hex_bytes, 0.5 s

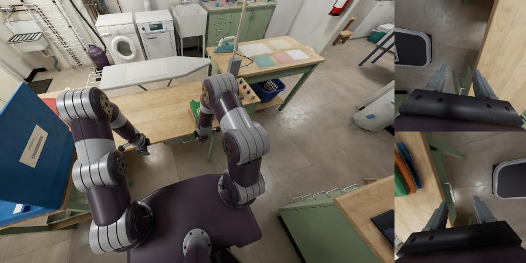R 20 731 439, -7 97 23, 28 24 -93, 60. L -309 721 355, -6 98 17, -28 -18 94, 60. Base. Camera 1643, 0 83 55, 100 0 0

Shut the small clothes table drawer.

done
